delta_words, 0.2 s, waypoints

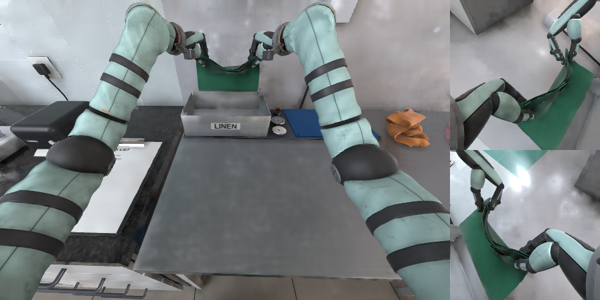R 87 126 541, -24 83 50, -35 -56 75, 2, tips 13 29 106, 20 43 106, 4 44 106. L -63 126 546, 27 83 48, -39 56 -74, 2, tips 10 -29 105, 14 -44 106, 2 -44 106. Base. Head 1 27. Camera 350, 0 69 72, 100 1 0

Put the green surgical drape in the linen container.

R down 30 away 20 tipaway 1 ccw 1 close 2t502523491i496487494m501493495 L down 30 away 20 tipaway 1 cw 3 close 2t504477491i503514494m501508496 B500501500 E501500
